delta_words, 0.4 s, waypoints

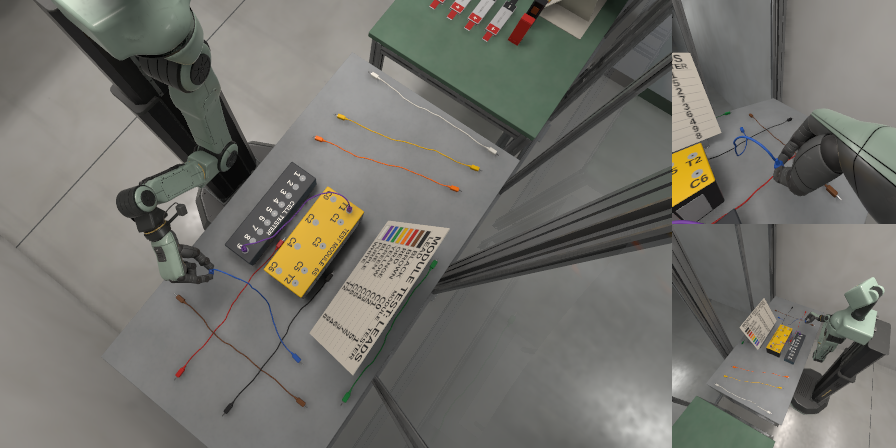R -346 1116 121, 53 84 -11, -9 -7 -99, 0, tips 19 45 148, 22 70 151, 8 54 75, -13 52 67. Base. Camera 1289, 0 98 22, 100 0 0

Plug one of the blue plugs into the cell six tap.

R right 99 down 13 away 6 tipaway 2 ccw 1 tipright 10t508533485i507464482m500499500r500500499 B500500500
